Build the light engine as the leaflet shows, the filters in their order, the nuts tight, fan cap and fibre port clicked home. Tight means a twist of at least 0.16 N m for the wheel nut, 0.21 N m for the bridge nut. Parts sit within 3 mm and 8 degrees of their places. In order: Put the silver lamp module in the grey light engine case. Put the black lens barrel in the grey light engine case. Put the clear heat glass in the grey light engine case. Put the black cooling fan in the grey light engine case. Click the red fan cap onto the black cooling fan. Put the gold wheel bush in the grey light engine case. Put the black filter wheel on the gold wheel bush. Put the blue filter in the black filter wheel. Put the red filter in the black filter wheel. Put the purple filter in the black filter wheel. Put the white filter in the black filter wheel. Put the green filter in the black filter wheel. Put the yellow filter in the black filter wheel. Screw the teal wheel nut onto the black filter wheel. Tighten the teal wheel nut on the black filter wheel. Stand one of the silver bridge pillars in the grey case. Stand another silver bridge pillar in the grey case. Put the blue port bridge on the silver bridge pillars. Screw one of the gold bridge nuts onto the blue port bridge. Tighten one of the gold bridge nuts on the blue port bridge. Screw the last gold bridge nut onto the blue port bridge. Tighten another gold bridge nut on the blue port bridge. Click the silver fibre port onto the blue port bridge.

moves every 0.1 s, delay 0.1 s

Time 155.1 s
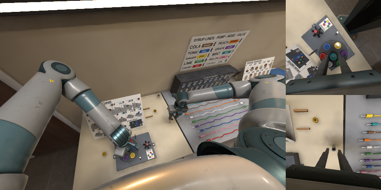C550 R562680341500600500599500511037e634572324 L476672285500600499477499403037e417557323

L496481508501496500500
L492482518501491500500
L489486529500484500500
L486491538500480500500
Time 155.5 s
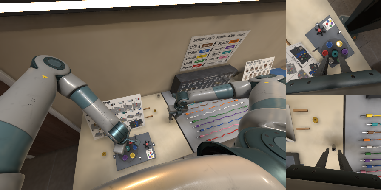C550 R562680341500600500599500511037e634572324 L475667288500600500482500402037e415552323

L484495543500477500500
L483498545501477500500
L484505545501477500500
L485514543501478500500
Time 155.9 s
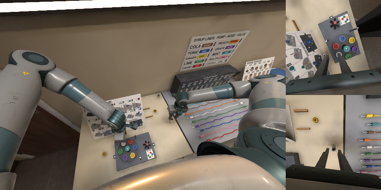C550 R562680341500600500599500511037e634572324 L470666302500600500507500400037e407546320

Re499500501 L487526535501482500500e489516496
L489535524501487500500
L492536513501492500500
L495530506
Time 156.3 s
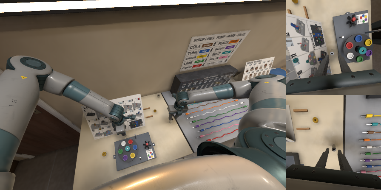C550 R562680341500600500599500511037e634572324 L466674313500600500526500403037e402550318

L498520501
hold
hold
hold
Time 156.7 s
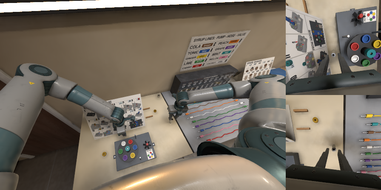C550 R562680341500600500599500511037e634572324 L466681314500600500528500404037e402557318

hold
L500505499
L500511499
L500519499
L500523499
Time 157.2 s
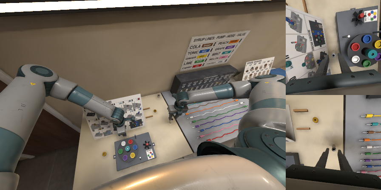C550 R562680341500600500599500511037e634572324 L466682314500600500528500404037e403558318

L500522499
L500519499
L499513499
L499508499
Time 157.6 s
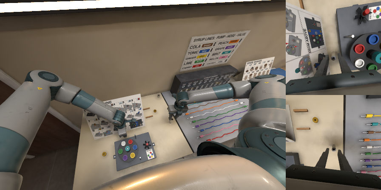C550 R562680341500600500599500511037e634572324 L466689314500600500528500404037e404564317

hold
hold
hold
L500500499500500500474
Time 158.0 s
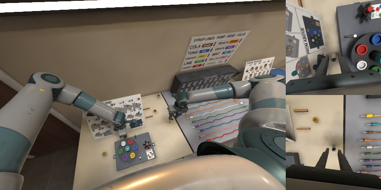C550 R562680341500600500599500511037e634572324 L466692314500600500528500404037e404566317

hold
hold
L499499498
L499494498
L499486498
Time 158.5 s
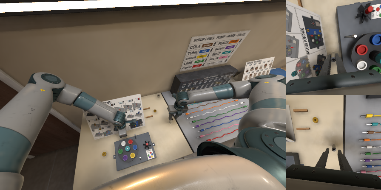C550 R562680341500600500599500511037e634572324 L466692314500600500528500404019e404566317

L499472498500500500490
L498458498
L500447496500501500500
L505441493
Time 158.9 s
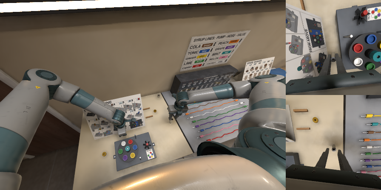C550 R562680341500600500599500511037e634572324 L466685314500600500528500404019e403561318

L512442484500503500500e506454503
L520447473499506500500e516461505
L529457460499509500500e528471509
L536468450499511500500
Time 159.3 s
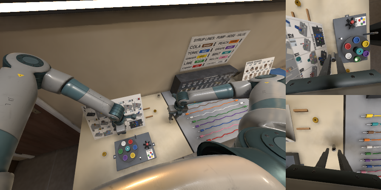C550 R562680341500600500599500511037e635572324 L469666310500600501525501403018e403546318

L540478443500513500500
L542484440500514500500
L543487439500514500500
L544488440499514500500
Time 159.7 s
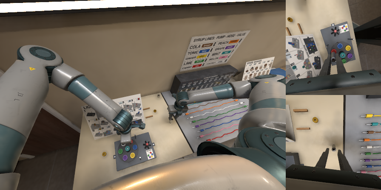C550 R562680341500600500599500511037e634572324 L481658294500600501512501401018e417544323

L540490445499513500500
L533493454500511500500e549526504
L523499466500508499500e526537500
L512507480e504545497
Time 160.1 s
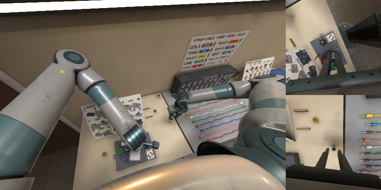C550 R562680341500600500599500511037e634572324 L494655277499600500498500400018e438550326

L504510490e493537497
Le492525497
L500504497
hold
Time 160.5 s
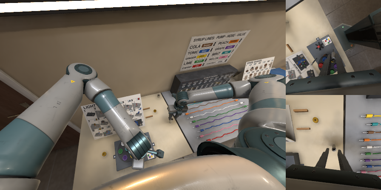C550 R562680341500600500599500511037e634572324 L498657272500600500494500400018e439562325

L501500498
hold
R499500499 L499500499
R499505499 L497502500
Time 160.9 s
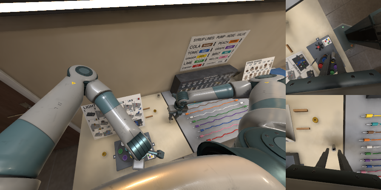C550 R562680341500600500599500511037e634572324 L498657272500600500494500400018e438563325

R500512500 L496504500
R500520499 L496506500
R500524499 L497507499
R500524498 L498507499
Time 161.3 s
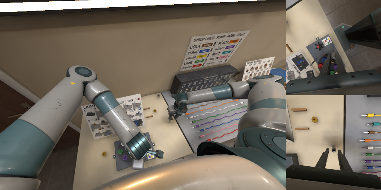C550 R562683342500600500599500511037e633573325 L497658272500600500494500400018e438564325

R500520498 L499506498
R500513498
R499507499
R499503499
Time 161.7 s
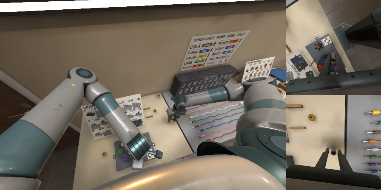C550 R562690341500600500599500511037e631577325 L497661272500600500494500400018e437565325

hold
hold
R500499499500500500474
hold
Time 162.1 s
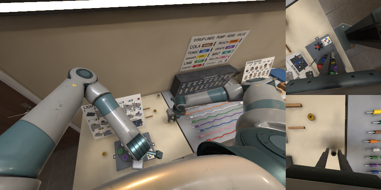C550 R562691342500600500599500511037e631577326 L497661272500600500494500400018e437566325

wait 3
R499499499500500500492
hold
hold
L498507499
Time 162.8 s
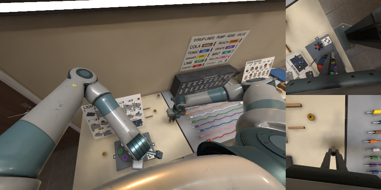C550 R562691342500600500599500511018e631577326 L497661272500600500494500400018e437566325

L498515499
L499525499
L500533499e493532493
L500538500e487543489
